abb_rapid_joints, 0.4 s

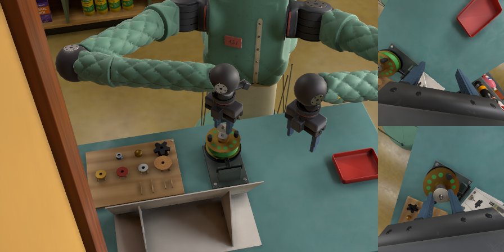R joints 105 34 -84 116 -73 97 -66, 623 -26 150, 0 0 -100, 50 87 0, 35. L joints 107 49 -83 110 108 -104 25, 689 214 203, 0 0 -100, 62 79 0, 75. Torso joints 454. Camera 1808 104 1514, -65 -13 -75, -16 99 -4
T_ROB_R: MoveAbsJ [105.0,33.8,-83.9,115.9,-73.1,97.4,-66.2], vmax, fine, tool0;
T_ROB_R: g_MoveTo 34.5;
T_ROB_L: MoveAbsJ [107.3,49.2,-83.1,109.8,107.6,-104.3,25.5], vmax, fine, tool0;
T_ROB_L: g_MoveTo 75.2;
Set_torso [453.9];

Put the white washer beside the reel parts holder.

T_ROB_R: MoveAbsJ [106.3,34.3,-81.7,113.5,-71.0,100.3,-71.5], vmax, fine, tool0;
T_ROB_R: g_MoveTo 29.8;
T_ROB_L: MoveAbsJ [107.3,49.1,-83.2,109.8,107.6,-104.3,25.5], vmax, fine, tool0;
